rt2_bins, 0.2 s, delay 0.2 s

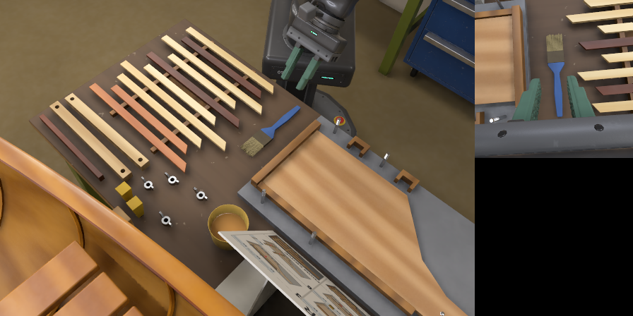R 392 -50 145, 46 -34 -82, -60 -80 0, 32. Base. Camera 1040 -97 846, -52 -6 -85, -14 99 2

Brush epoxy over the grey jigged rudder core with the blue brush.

0 128 128 114 128 128 128 182 128 128 128
